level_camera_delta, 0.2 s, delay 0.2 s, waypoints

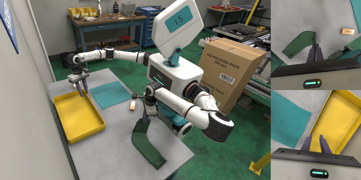R -324 693 810, 11 99 -8, -59 0 -80, 34. L 93 682 580, -7 99 10, -14 -11 98, 5. Base. Camera 1636, 4 62 78, 100 -6 0

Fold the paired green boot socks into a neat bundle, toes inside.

R500500500 L504498464507482501499 B500500500
